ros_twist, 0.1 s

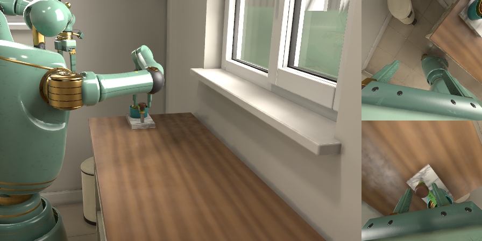R 567 10 106, -1 0 -100, -63 78 0, 51. L 366 303 246, 0 0 -100, 0 -100 0, 110. Base. Camera -349 -1294 541, 63 72 -30, 76 -65 3

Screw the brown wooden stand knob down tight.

right_twist: {linear: {x: -0.005, y: 0.001, z: 0.002}, angular: {x: 0.00, y: 0.00, z: 2.15}}
right_gripper: {position: 0.051}
left_twist: {linear: {x: 0.000, y: 0.000, z: 0.000}, angular: {x: 0.00, y: 0.00, z: 0.00}}
left_gripper: {position: 0.110}
cmd_vel: {linear: {x: 0.000, y: 0.000}, angular: {z: 0.00}}
